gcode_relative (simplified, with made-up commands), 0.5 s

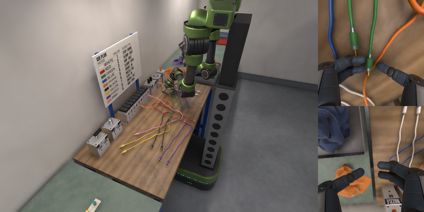R 299 -422 173, -10 0 -99, 0 100 0, 26, tips 0 -22 130, 12 21 131, -12 21 131. L 363 -112 4, 0 0 -100, 80 60 0, 24, tips 0 21 129, 12 -20 130, -12 -20 131. Base. Camera -145 1180 969, 34 -71 -62, -91 -41 -3

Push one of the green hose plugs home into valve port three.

T1 G91 G1 X0.0 Y0.0 Z0.0 A0.0 B0.0 C0.0 S26.5
T2 G91 G1 X0.0 Y0.0 Z0.0 A0.0 B0.0 C0.0 S23.9
